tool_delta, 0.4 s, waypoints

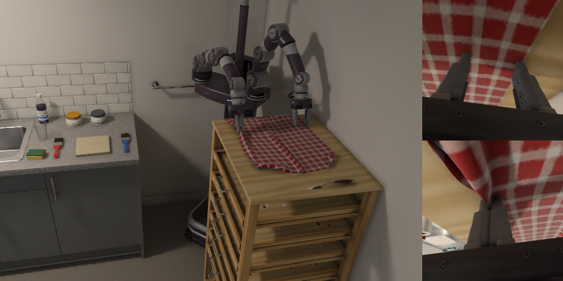R 189 937 1638, 11 87 -47, 97 0 23, 4. L 509 933 1731, 9 94 -32, 96 0 26, 56. Camera 1334, 3 52 85, 100 -5 0

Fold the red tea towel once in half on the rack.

R501500503500500500502 L500500502
